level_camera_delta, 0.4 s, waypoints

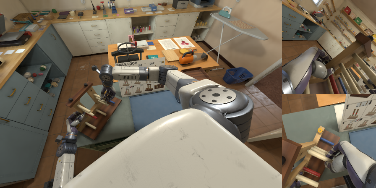R -261 558 351, -53 68 -50, 32 71 63, 10, tips 14 35 124, 20 60 125, 4 61 125, -13 55 122, -28 58 109. L -405 615 265, 48 11 87, 87 2 -49, 16, tips 18 -32 124, 22 -63 127, 4 -63 126, -13 -63 122, -27 -59 108. Base. Camera 1610, 0 82 57, 100 0 0

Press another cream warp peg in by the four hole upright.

R496502502500500500490t504520493i500485494m501494497r500500500l500500500 L503507500501500496486t500472488i498522492m501509496r500506498l500500500 B500500500
